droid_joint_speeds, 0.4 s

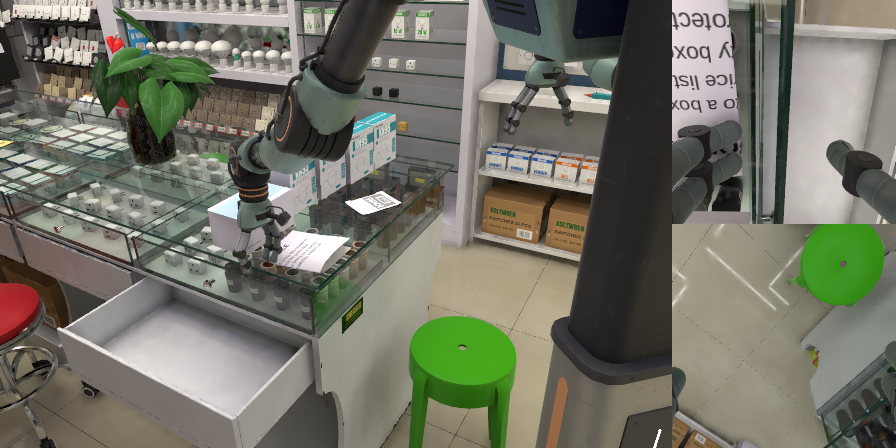R joints 25 0 83 0 -107 -90, 543 -238 1014, 0 0 -100, 0 100 0, 126, tips 0 -75 146, 12 74 147, -12 74 147. L joints 18 21 49 18 -71 -59, 457 443 814, -4 5 -100, -70 71 6, 55, tips 0 37 145, 12 -35 146, -12 -35 146. Torso joints 912. Camera -558 475 1425, 87 -17 -47, -22 -97 -5

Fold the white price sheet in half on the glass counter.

[-0.01, 0.01, 0.03, 0.01, -0.01, 0.00, 0.00, 0.000, 0.000, 0.000, 0.000, 0.000, 0.000, 0.000, 0.000, 0.000, -0.22, 0.13, 0.50, 0.13, -0.28, 0.09, 0.55, 0.000, 0.000, 0.000, 0.000, 0.000, 0.000, 0.000, 0.000, 0.000, 0.000]
